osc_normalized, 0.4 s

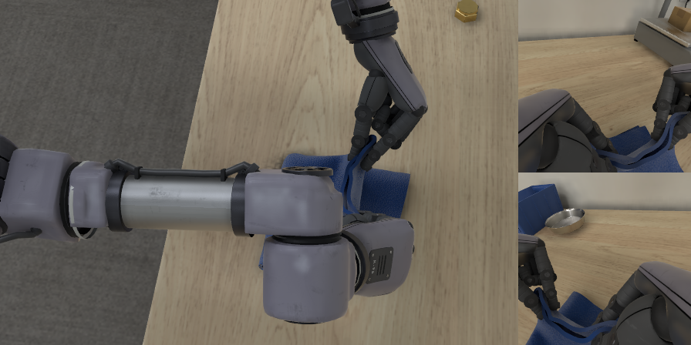R 552 -38 84, -32 61 -73, 95 22 -23, 0, tips 13 37 126, 21 51 126, 5 45 63, -12 43 56, -28 40 51. L 552 52 85, -32 -61 -73, -95 22 23, 0, tips 12 -38 126, 21 -53 126, 5 -45 63, -12 -43 56, -28 -40 51. Base. Camera 549 -521 918, -11 53 -84, 98 17 -2

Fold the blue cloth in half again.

[-0.087, -0.004, 0.001, -0.002, -0.004, -0.004, 1.00, 0.000, 0.000, 0.000, 0.000, 0.000, 0.000, 0.000, 0.000, 0.000, 0.000, 0.000, 0.000, 0.000, 0.000, 0.000, -0.089, 0.000, 0.003, 0.000, 0.000, 0.000, 1.00, 0.000, 0.000, 0.000, 0.000, 0.000, 0.000, 0.000, 0.000, 0.000, 0.000, 0.000, 0.000, 0.000, 0.000, 0.000, 0.102, 0.000, -0.001]
